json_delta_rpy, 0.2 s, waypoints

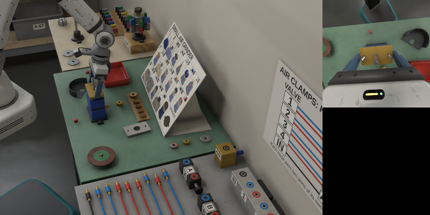R 339 -255 130, -22 12 -97, 49 87 0, 96. Base. Camera -528 -1378 1128, 59 52 -62, 67 -74 1

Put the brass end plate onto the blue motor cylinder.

{"arm": {"position": {"x": -0.8, "y": 0.3, "z": -3.6}, "rotation": {"roll": 0.0, "pitch": 0.2, "yaw": 0.2}, "grip": 0.75}, "base": {"forward": 0.2, "left": 0.0, "turn_left": 0.0}}
